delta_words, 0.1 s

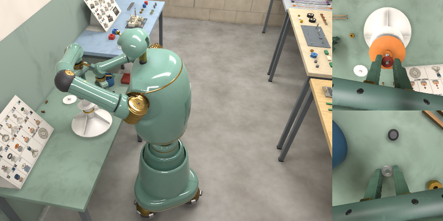R -433 1260 1512, 0 100 0, 57 0 -82, 22. L -461 956 1223, 0 100 0, -42 0 -91, 23. Base. Camera 1992, 0 69 73, 100 0 0

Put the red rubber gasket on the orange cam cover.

R down 1 tipaway 0 close 6 L down 8 close 6 B500500500
